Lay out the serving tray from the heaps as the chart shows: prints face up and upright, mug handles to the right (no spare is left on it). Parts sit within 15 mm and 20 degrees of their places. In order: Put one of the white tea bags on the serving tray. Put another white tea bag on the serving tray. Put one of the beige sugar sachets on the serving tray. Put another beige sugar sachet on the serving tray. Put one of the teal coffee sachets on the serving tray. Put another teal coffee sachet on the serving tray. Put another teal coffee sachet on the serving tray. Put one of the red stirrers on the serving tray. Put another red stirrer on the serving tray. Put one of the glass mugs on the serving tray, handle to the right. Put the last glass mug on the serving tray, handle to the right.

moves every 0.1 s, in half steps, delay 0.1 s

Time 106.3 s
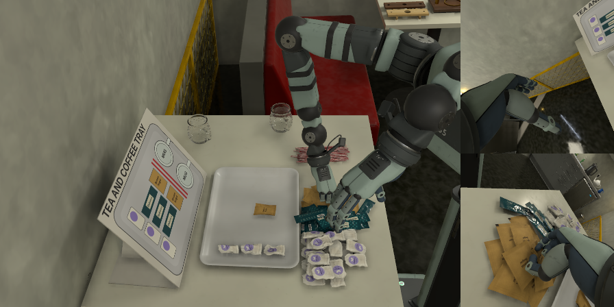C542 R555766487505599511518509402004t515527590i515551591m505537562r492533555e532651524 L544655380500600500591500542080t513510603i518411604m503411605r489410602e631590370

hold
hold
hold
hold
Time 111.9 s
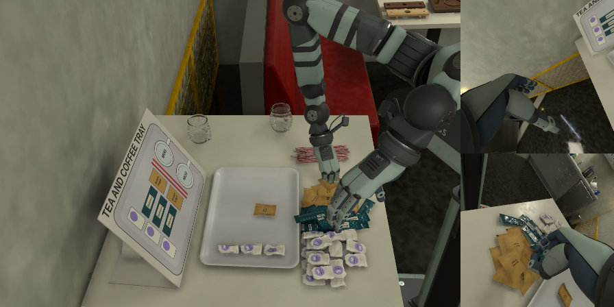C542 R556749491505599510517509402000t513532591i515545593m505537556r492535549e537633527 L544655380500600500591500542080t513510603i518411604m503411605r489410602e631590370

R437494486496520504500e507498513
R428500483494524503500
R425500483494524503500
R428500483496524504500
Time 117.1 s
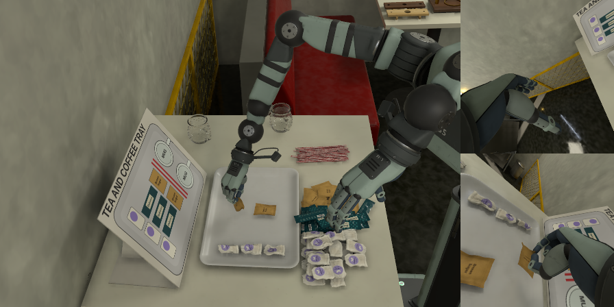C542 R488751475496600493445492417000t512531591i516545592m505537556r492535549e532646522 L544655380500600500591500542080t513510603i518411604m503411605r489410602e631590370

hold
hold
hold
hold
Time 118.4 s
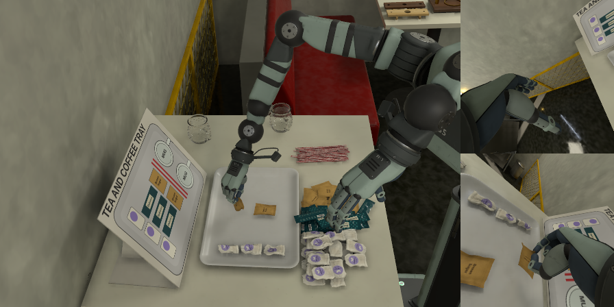C542 R488751475496600493445492417000t512531591i516545592m505537556r492535549e532646522 L544655380500600500591500542080t513510603i518411604m503411605r489410602e631590370

hold
hold
hold
hold
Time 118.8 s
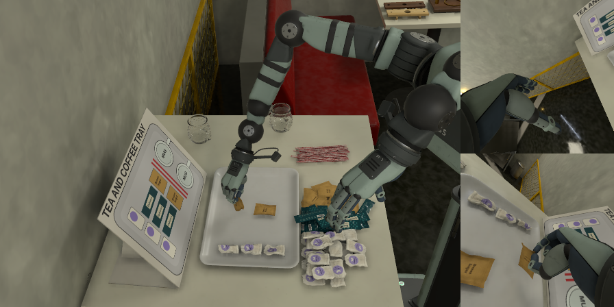C542 R488751475496600493445492417000t512531591i516545592m505537556r492535549e532646522 L544655380500600500591500542080t513510603i518411604m503411605r489410602e631590370

hold
hold
hold
hold
hold
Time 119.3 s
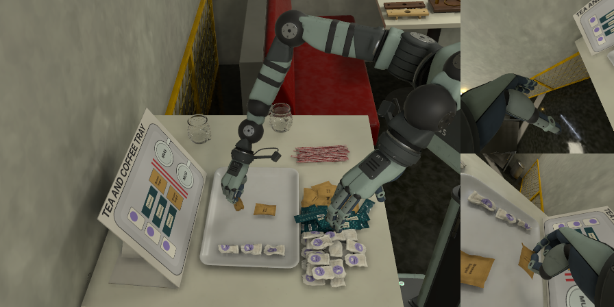C542 R488751475496600493445492417000t512531591i516545592m505537556r492535549e532646522 L544655380500600500591500542080t513510603i518411604m503411605r489410602e631590370

hold
hold
hold
hold
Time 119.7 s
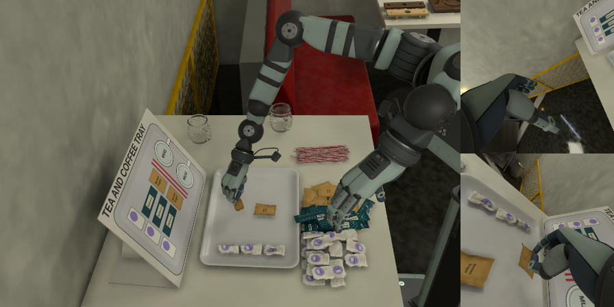C542 R488751475496600493445492417000t512531591i516545592m505537556r492535549e532646522 L544655380500600500591500542080t513510603i518411604m503411605r489410602e631590370

R496502498500488500500
R487506498500476500500
R483508500500470500500
R486508500499470501500
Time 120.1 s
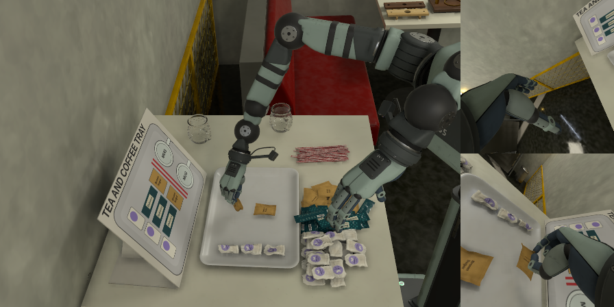C542 R487752475496600493453492412000t512531591i516545592m505537556r492535549e531648521 L544655380500600500591500542080t513510603i518411604m503411605r489410602e631590370

R497510506499482501500
R510512510497494503500
R521512516493500504500
R525510520490500504500
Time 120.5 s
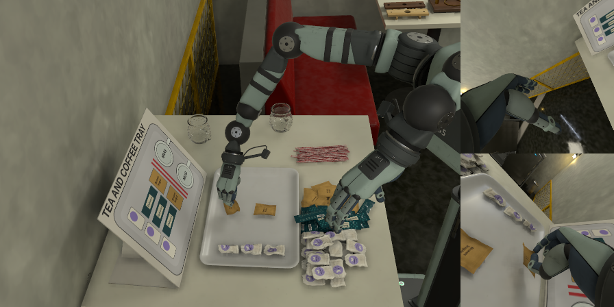C542 R485755476497600491466490407000t513531591i516545592m505537556r492535549e530653520 L544655380500600500591500542080t513510603i518411604m503411605r489410602e631590370

R525512520490500504500
R522514520490500504500
R522516520491500503500
R522518518491500503500
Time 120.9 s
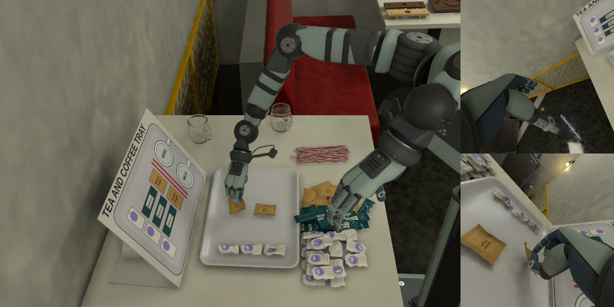C542 R490758481494598483466482408000t513531591i516545592m505537556r492535549e532657525 L544655380500600500591500542080t513510603i518411604m503411605r489410602e631590370

R519518515491500503500
R518520513491500503500
R514520509493500504500
R513520507494500503500
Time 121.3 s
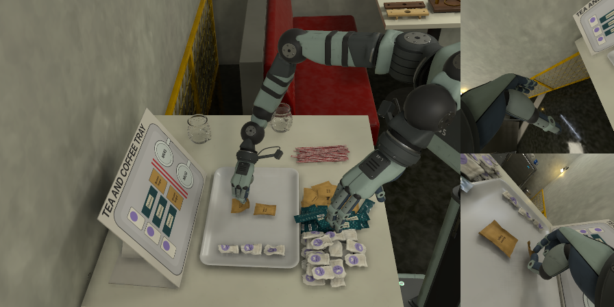C542 R494762484492597477467476409000t513531591i516545592m505537556r492535549e534663529 L544655380500600500591500542080t513510603i518411604m503411605r489410602e631590370

R511520506494500503500
R510518507496500501500
R506510503
R503502500499500501500
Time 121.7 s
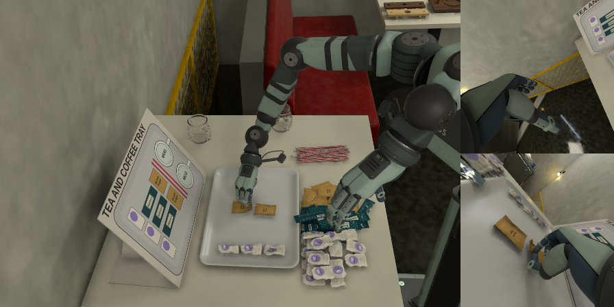C542 R495767486490596473467472410000t513531591i516545592m505537556r492535549e535669530 L544655380500600500591500542080t513510603i518411604m503411605r489410602e631590370

hold
hold
R504498499
hold
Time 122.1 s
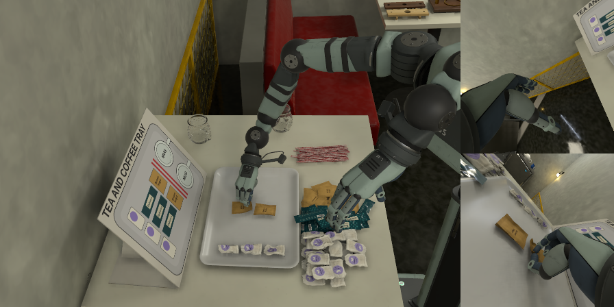C542 R495767486490596473467471410000t513531591i516545592m505537556r492535549e536670530 L544655380500600500591500542080t513510603i518411604m503411605r489410602e631590370

hold
hold
hold
hold
